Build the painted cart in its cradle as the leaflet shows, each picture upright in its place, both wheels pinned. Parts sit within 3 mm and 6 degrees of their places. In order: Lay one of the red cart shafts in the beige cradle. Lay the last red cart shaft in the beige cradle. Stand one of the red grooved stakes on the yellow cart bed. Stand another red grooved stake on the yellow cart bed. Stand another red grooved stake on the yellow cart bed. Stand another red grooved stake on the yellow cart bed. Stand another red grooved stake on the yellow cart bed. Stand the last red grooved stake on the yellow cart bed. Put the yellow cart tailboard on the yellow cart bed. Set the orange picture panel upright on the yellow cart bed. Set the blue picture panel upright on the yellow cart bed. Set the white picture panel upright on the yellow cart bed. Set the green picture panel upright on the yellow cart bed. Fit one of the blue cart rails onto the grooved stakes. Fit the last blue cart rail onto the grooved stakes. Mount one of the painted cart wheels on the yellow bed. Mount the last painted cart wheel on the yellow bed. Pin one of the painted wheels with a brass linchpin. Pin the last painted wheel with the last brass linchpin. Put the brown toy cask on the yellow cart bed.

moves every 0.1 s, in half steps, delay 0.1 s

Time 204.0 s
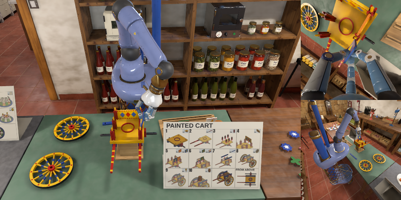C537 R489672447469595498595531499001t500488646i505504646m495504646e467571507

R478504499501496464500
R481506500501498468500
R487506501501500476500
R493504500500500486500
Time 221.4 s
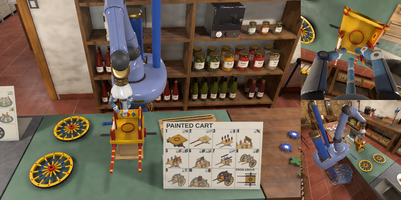C537 R471665455494600499596506473025t500479646i518510647m482510647e461562526

R578488545501538497500
R579500543501538497500
R579508543501538497500
R579514543501538497500
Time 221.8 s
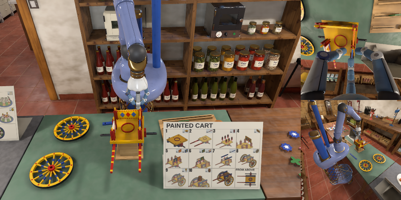C537 R488664464495600500585504447025t500479646i518510647m482510647e467560530

R578522541499538498500
R577532539499538498500
R576540542500538496500
R574546543500538496500
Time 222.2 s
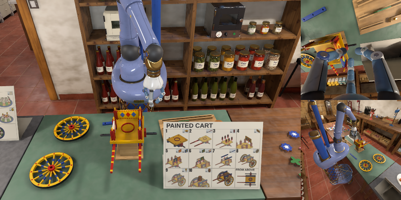C537 R505671472496600500567503425025t500479646i518510647m482510647e471561529

R578554541501538497500
R581562539501538497500
R578566538500536496500
R575570540498536497500
